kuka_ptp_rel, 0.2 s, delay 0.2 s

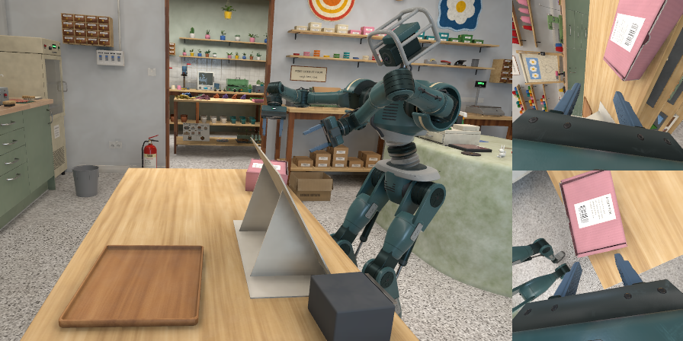R joints 76 67 -69 105 97 -78 -23, 476 -269 994, 20 36 -91, 87 -49 0, 61. L joints 106 17 -119 130 21 -84 22, 458 4 1005, 89 -21 -41, -37 20 -91, 61. Torso joints 385. Base. Camera 1263 1221 1244, -42 -87 -24, -91 42 5

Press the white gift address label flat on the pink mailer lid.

END
